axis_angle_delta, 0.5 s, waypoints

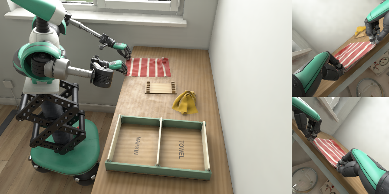R 480 71 22, 52 6 -85, 85 9 53, 0, tips 14 43 124, 21 52 126, 2 49 125, -13 47 122, -28 49 109. L 533 234 24, 44 -28 -85, -72 46 -52, 0, tips 14 -41 124, 22 -49 125, 6 -52 127, -13 -47 121, -28 -49 109. Base. Camera 331 -1283 975, 16 73 -66, 98 -22 0

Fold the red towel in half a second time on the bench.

right position: -0.2 0.0 2.1; rotation: -0.18 0.96 -0.20 1.3; thumb: 0.6 4.0 -2.4; index: -0.3 -2.6 -1.4; middle: 0.4 -1.1 -0.7; ring: 0.0 0.0 0.0; little: 0.1 0.1 0.1
left position: -0.1 -0.1 2.1; rotation: 0.50 0.72 -0.49 1.4; thumb: 0.7 -4.2 -2.5; index: -0.4 2.4 -1.3; middle: -0.1 1.5 -0.8; ring: 0.0 0.0 0.0; little: 0.0 -0.1 0.0
base: 0.0 0.0 0.0
